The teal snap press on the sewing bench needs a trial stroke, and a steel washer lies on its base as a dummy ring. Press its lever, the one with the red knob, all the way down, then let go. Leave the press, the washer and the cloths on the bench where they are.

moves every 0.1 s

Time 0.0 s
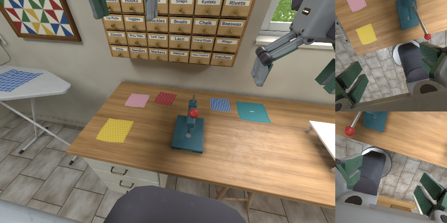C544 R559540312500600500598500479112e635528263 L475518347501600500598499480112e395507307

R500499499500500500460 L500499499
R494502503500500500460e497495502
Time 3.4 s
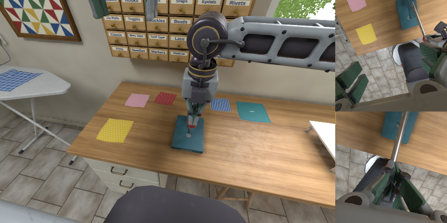C544 R518582326500600501598500479000e611524287 L475518347501600500598499480112e395507307

R498528487
R499529488 L501499499
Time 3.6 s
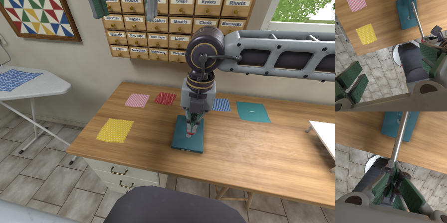C544 R518588323500600501598500479000e612526288 L475518347501600500598499480112e395507307

R499528490
R499526492
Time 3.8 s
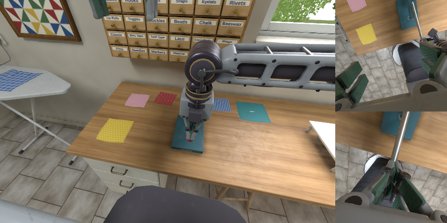C544 R518594321500600500598500479000e613529289 L475518347501600500598499480112e395507307

R499524494e500507503
R500520496
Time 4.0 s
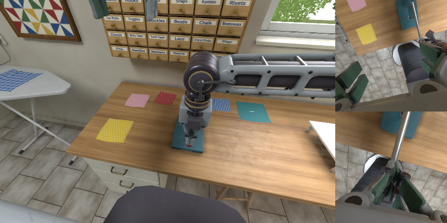C544 R517599320500600500598500479000e612530289 L475518347501600500598499480112e395507307

R500516497
R500513498
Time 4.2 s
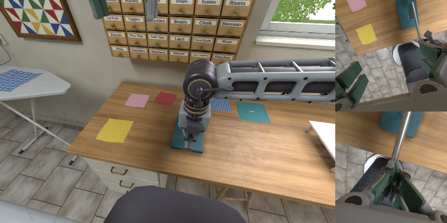C544 R517602319500600500598500479000e612531290 L475518347501600500598499480112e395507307

R501510499
R501507500
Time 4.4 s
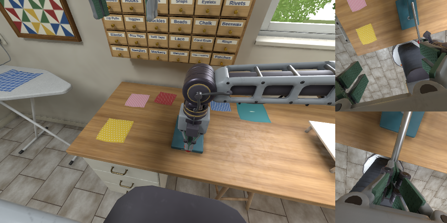C544 R517604319500600500598500479000e612532290 L475518347501600500598499480112e395507307

R501505500
hold
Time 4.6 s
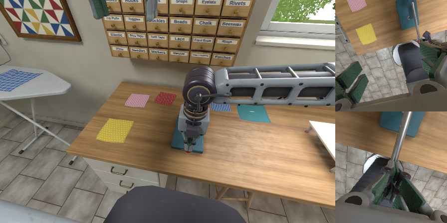C544 R517605319500600500598500479000e612533290 L475518347501600500598499480112e395507307

hold
R501502500
R501504500
R501506500
R501507500
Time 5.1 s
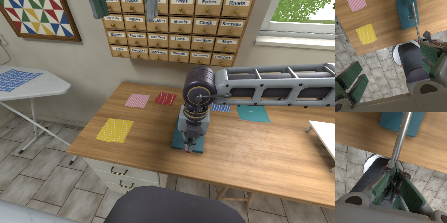C544 R517606319500600500598500479000e612533290 L475518347501600500598499480112e395507307

R501509500
R501511500
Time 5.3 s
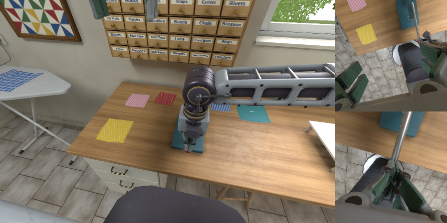C544 R517606319500600500598500479000e612533290 L475518347501600500598499480112e395507307

R501499500
hold
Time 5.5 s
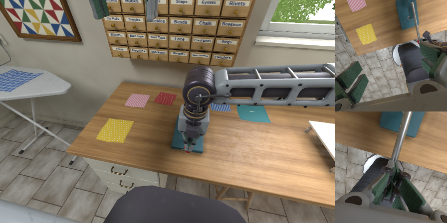C544 R517605319500600500598500479000e613533290 L475518348501600500598499480112e395507307

hold
hold
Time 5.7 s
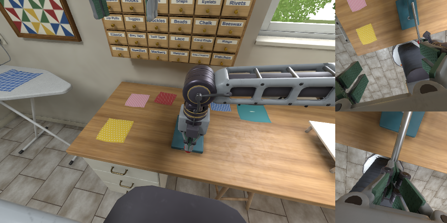C544 R517605319500600500598500479000e613533290 L475518348501600499598499480112e395507307

hold
hold
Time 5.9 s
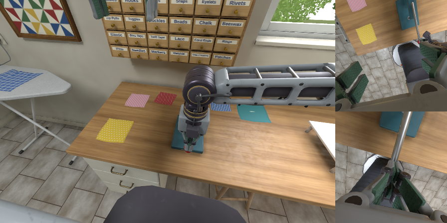C544 R517605319500600500598500479000e613533290 L475518347501600500598499480112e395507307

R501491501
R501481502
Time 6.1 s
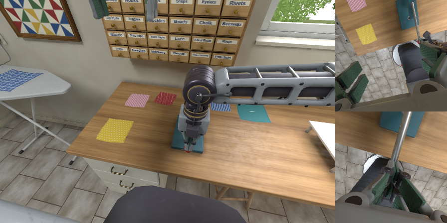C544 R517604319500600500598500479000e613532290 L475518347501600500598499480112e395507307

R502471505
R502464507
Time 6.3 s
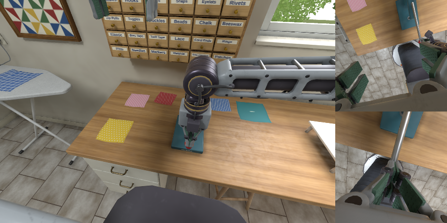C544 R517598320500600500598500479000e613531289 L475518347501600500598499480112e395507307

R503459510
R503458513e496485497
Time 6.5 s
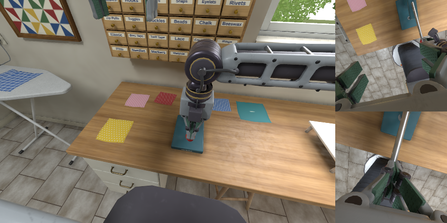C544 R518590322500600500598500479000e612528288 L475518347501600500598499480112e395507307

R504459517e495486498
R504459520500500500540e492487500
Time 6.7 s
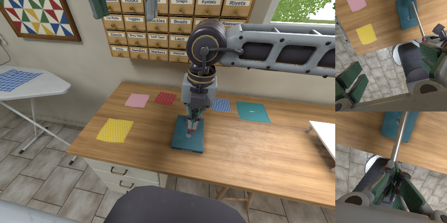C544 R519582326500600501598500479000e612525287 L475518347501600500598499480112e395507307

R505460522500499500540e492489501
R505460522500499500540e491489501
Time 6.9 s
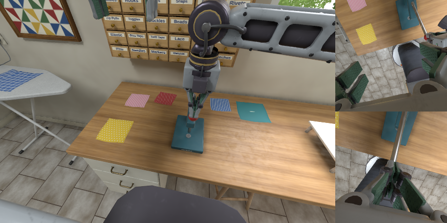C544 R519576330500600500598500479000e610522287 L475518347501600500598499480112e395507307

R504459518500500500540e490488501
R503458512500500500540e490488500
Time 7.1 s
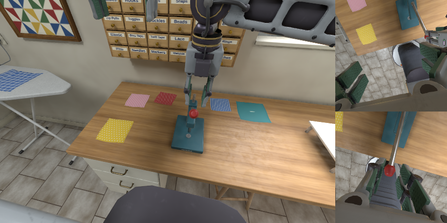C544 R520566335500600500598500479041e608519287 L475518347501600500598499480112e395507307

R502460507501500500540e491488499
R501464503501500500540e492489499
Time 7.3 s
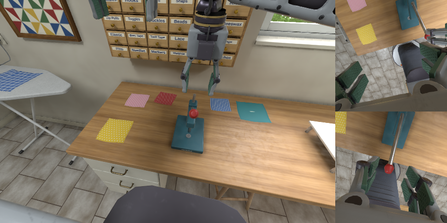C544 R521559337500600500598500479060e606517287 L475518347501600500598499480112e395507307

R501469502500500500540e492490499
R501474500500500500523
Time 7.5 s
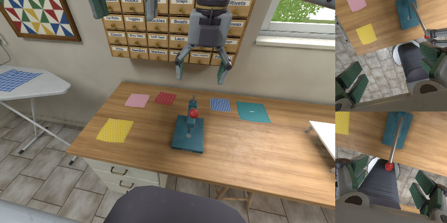C544 R521552338500600501598500479097e605514286 L475518347501600500598499480112e395507307

R501481499
R501487499
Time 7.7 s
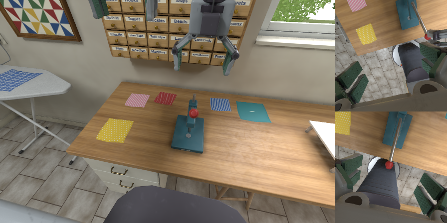C544 R521547339500600500598500479112e604512286 L475518347501600500598499480112e395507307

R501493499
hold
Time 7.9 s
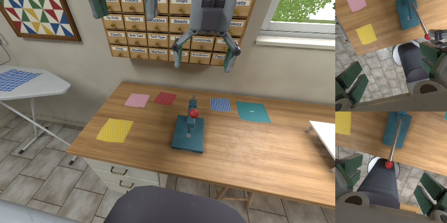C544 R521545339500600500598500479112e603512286 L475518347501600500598499480112e395507307

hold
hold
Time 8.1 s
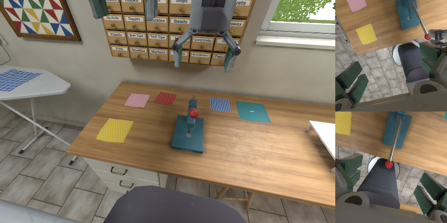C544 R521545339500600500598500479112e603512286 L475518347501600500598499480112e395507307

hold
hold
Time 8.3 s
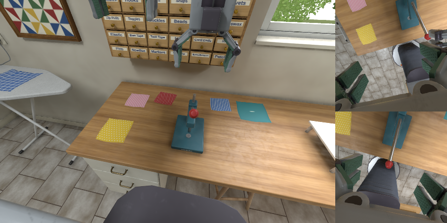C544 R521545339500600500598500479112e603512286 L475518347501600500598499480112e395507307

hold
hold
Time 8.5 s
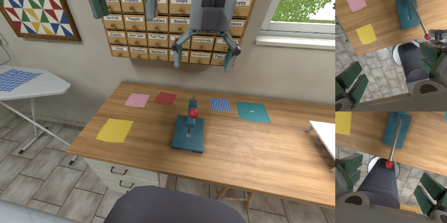C544 R521545339500600500598500479112e603512286 L475518347501600500598499480112e395507307

hold
hold
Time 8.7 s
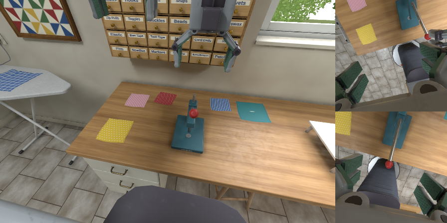C544 R521545339500600500598500479112e603512286 L475518347501600500598499480112e395507307

done
